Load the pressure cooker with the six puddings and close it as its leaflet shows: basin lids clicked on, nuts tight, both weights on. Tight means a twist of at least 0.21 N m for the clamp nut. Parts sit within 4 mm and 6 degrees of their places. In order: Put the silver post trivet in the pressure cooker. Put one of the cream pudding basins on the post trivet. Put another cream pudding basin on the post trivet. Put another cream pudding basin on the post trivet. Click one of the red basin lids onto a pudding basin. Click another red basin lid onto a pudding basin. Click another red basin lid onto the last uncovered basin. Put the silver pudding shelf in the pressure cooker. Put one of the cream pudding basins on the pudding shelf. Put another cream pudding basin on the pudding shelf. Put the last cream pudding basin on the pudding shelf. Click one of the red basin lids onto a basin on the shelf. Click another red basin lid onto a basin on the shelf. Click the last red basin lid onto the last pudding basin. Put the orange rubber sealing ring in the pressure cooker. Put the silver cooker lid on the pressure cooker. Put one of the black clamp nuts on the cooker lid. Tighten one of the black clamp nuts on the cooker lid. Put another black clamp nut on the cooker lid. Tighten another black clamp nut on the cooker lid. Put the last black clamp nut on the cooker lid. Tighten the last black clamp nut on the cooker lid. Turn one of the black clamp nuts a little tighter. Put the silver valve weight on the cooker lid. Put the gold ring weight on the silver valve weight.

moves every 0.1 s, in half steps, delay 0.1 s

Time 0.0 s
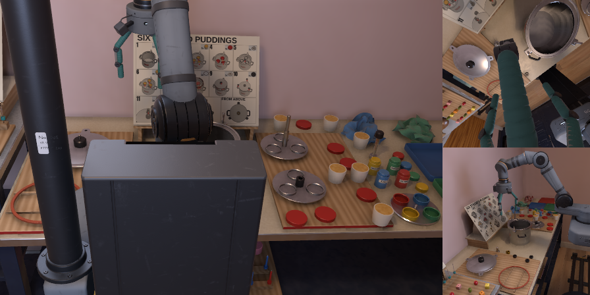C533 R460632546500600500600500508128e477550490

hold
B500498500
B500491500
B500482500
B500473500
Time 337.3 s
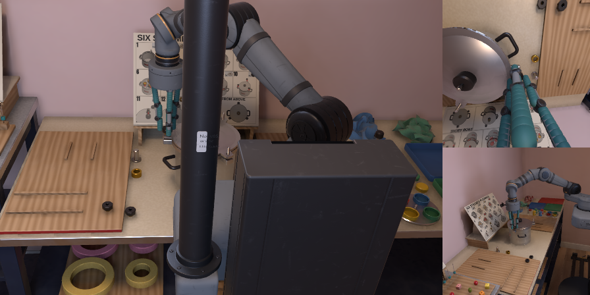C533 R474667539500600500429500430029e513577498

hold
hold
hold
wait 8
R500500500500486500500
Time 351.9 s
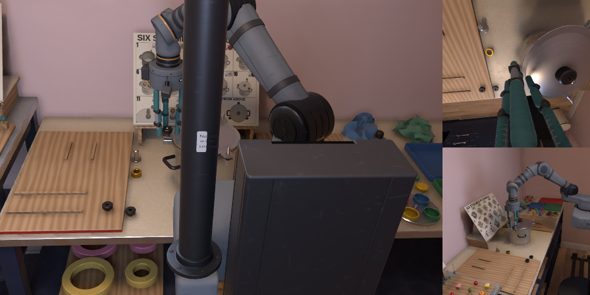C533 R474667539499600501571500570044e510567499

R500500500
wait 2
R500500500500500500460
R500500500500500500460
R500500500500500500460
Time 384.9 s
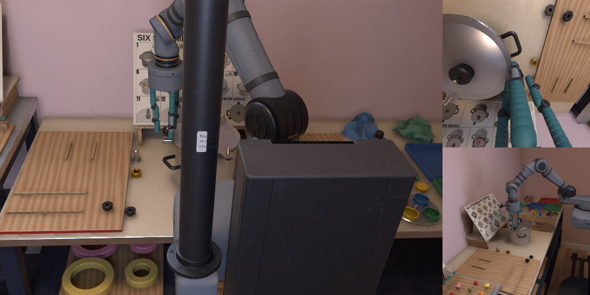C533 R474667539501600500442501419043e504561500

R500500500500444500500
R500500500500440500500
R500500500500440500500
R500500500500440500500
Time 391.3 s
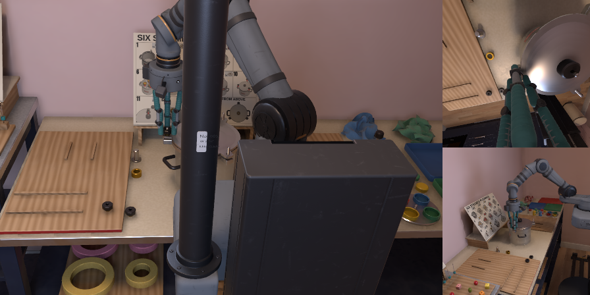C533 R474667539499600501586500552028e506562500

R500500500502576501500
R500500500502576501500
R500500500500578500500
R500500500500578500500
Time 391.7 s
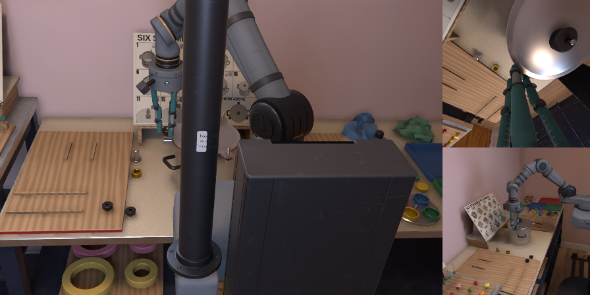C533 R474667539500600501600500495028e505562499

R500500500502578501500
R500500500501578503500
R500500500501578503500
R500500500500578500500
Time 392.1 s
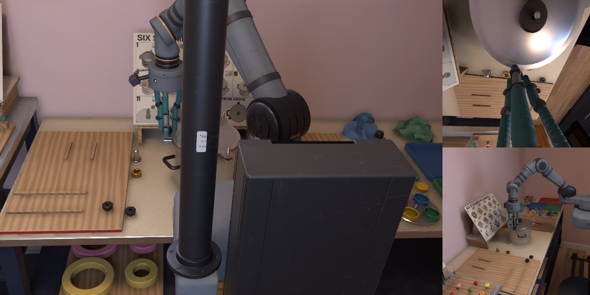C533 R474667539500600502580501439028e504561499

R500500500500578500500
R500500500500576500500
R500500500499576502500
R500500500499578502500
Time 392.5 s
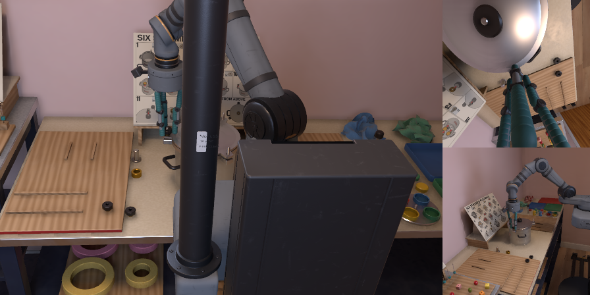C533 R474667539501600501532501405028e503561499

R500500500500578500500
R500500500500578500500
R500500500499578502500
R500500500499578502500
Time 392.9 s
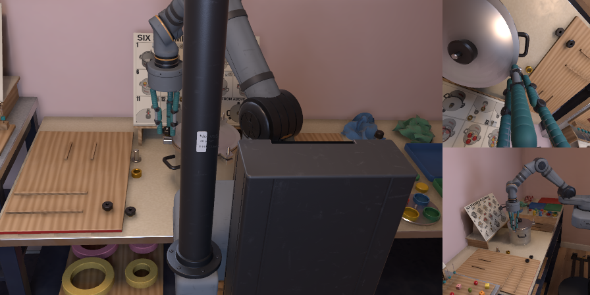C533 R474667539501600500473501404028e502560500

R500500500500560500500
R500500500500528500500
hold
hold
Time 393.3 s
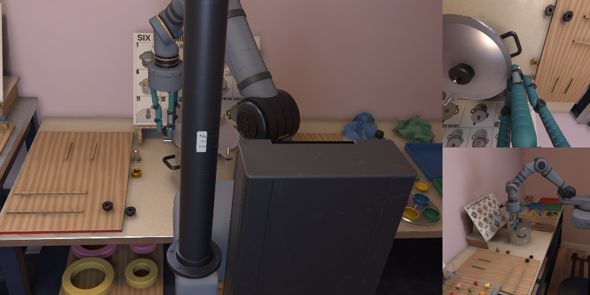C533 R474667539501600500441501419028e501560500

R500500500500500500515
hold
hold
hold
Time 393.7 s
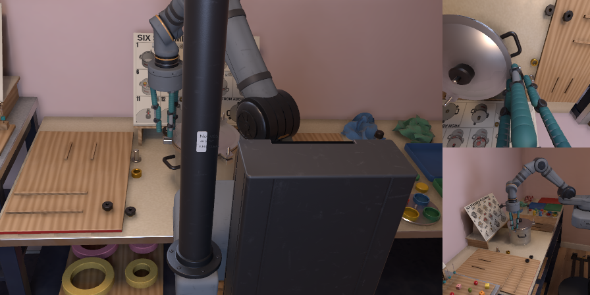C533 R474667539501600500441501419035e501560500

hold
hold
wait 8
R500500500500486500500
R500500500500462500500
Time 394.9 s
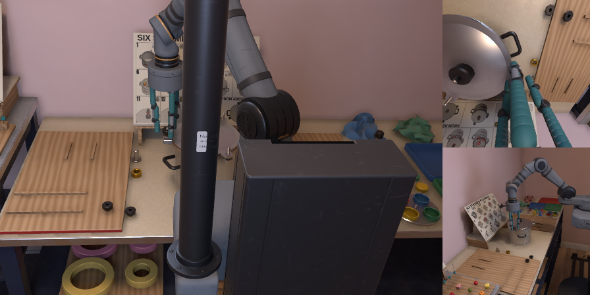C533 R474667539501600500443501418043e501560500

R500500500500444500500
R500500500500440500500
R500500500500440500500
R500500500500440500500
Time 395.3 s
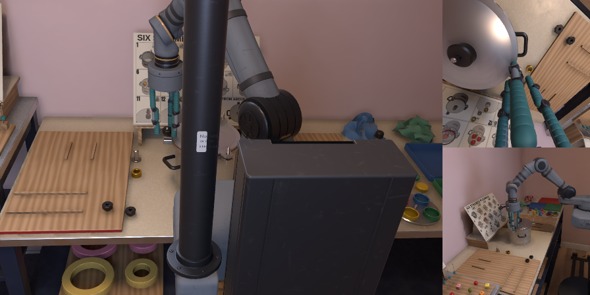C533 R474667539501600501480501402043e502560500

R502500501500440500500
R502500501500440500500
R500500500500440500500
R500500500500440500500
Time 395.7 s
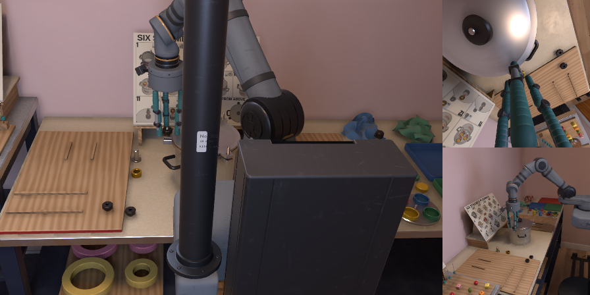C533 R474667539501600501527501404043e503560500

R499500502500440500500
R497500501500440500500
R498500499500440500500
R501500498500440500500
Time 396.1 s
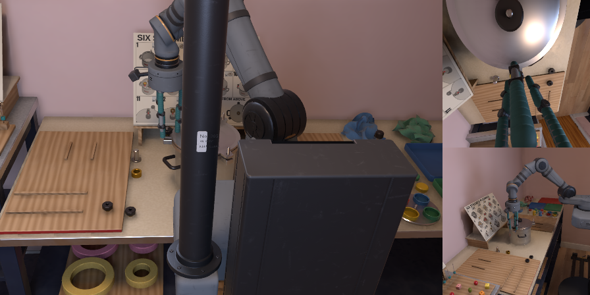C533 R474667539500600502567501426043e503561499

R503500499500442500500
R502500501500442500500
R500500500501440498500
R500500500501440498500
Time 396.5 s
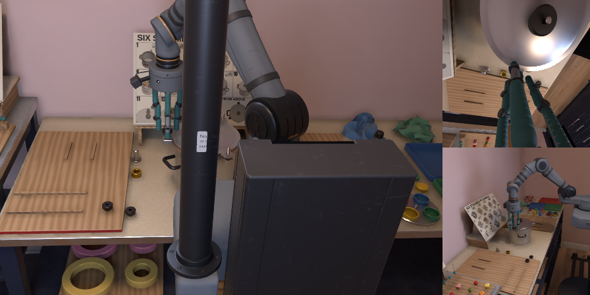C533 R474667539500600502593501463043e504561499

R500500500500440500500
R500500500500440500500
R500500500500440500500
R498500499500440500500
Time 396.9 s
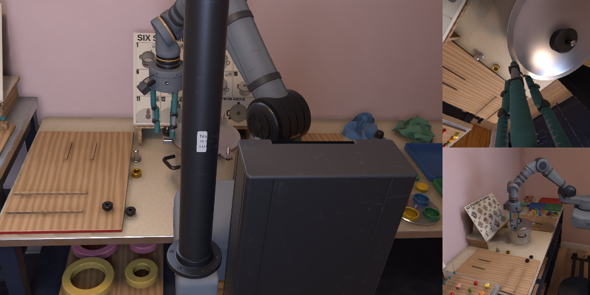C533 R474667539499600503600500509043e505561499

R498500499500440500500
R500500500500440500500
R502500501500440500500
R500500500500440500500
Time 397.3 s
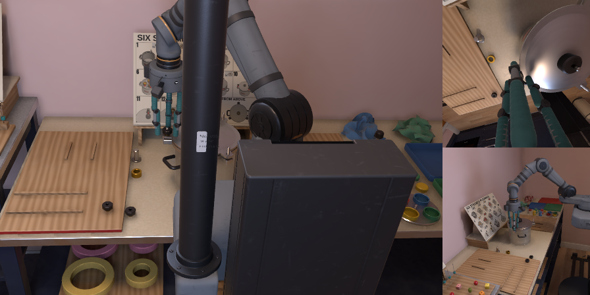C533 R474667539498600502585500553043e506561499

R500500500500440500500
R499500502500454500500
R499500502
R500500500501496498500
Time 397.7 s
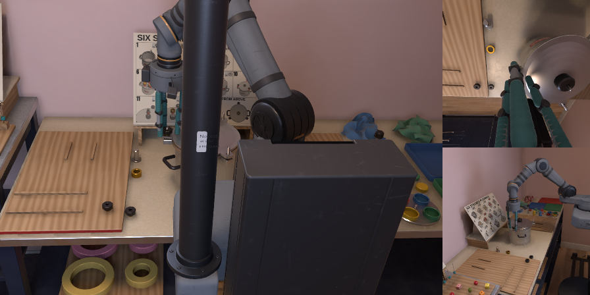C533 R474667539498600501559500581043e506561500

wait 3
R500500500
hold
hold
R500500500500500500460
R500500500500500500460
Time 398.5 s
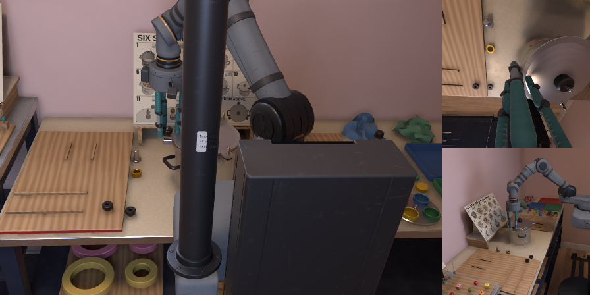C533 R474667539499600502559499581043e506561499

R500500500500500500460
R500500500500500500463
hold
hold
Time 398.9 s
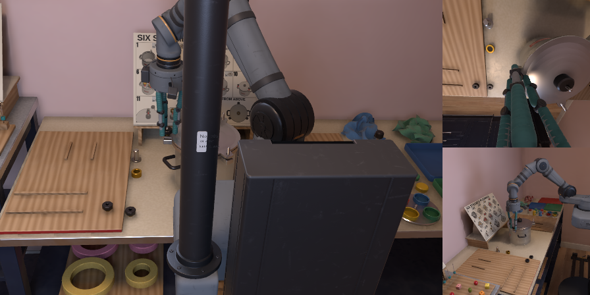C533 R474667539499600502559499581029e506561499

hold
hold
hold
hold
hold
hold
hold
hold
hold
R500500500
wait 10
R500500500499518502500
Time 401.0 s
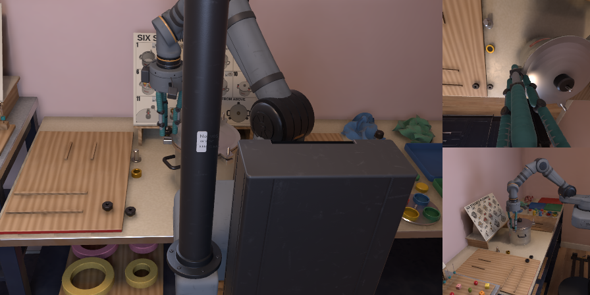C533 R474667539499600502559499581028e506561499

R500500500499550502500
R500500500499572502500
R500500500499576502500
R500500500499576502500
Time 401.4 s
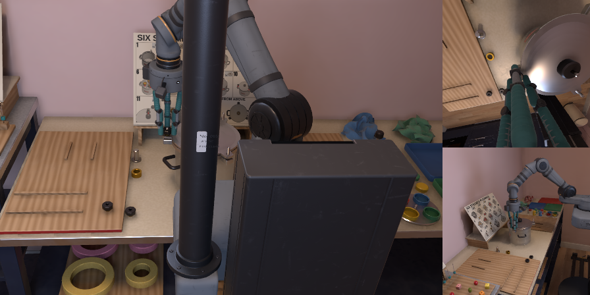C533 R474667539499600502586500552028e505561499

R500500500499578502500
R500500500499578502500
R500500500499578502500
R500500500499578502500
